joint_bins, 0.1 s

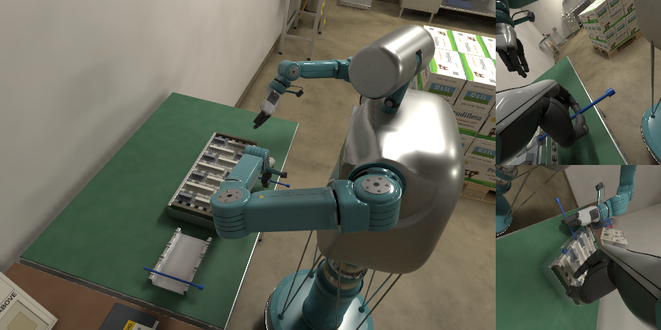R joints 37 72 -35 119 94 -55 -66, 442 -268 124, 42 0 -91, 0 100 0, 11, tips 16 29 124, 15 65 126, 6 44 74. L joints 82 18 -102 106 75 -41 6, 337 -70 33, -12 -1 -99, -7 100 0, 0, tips 18 -36 106, 20 -51 107, 6 -45 62. Torso joints 314. Base. Camera 210 811 911, 17 -72 -67, -95 -30 8

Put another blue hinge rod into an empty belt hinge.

128 128 128 128 128 128 128 29 128 128 128 128 128 128 128 128 128 128 128 128 128 128 128 128 0 128 128 128 128 128 128 128 128 128 128 128 128 128
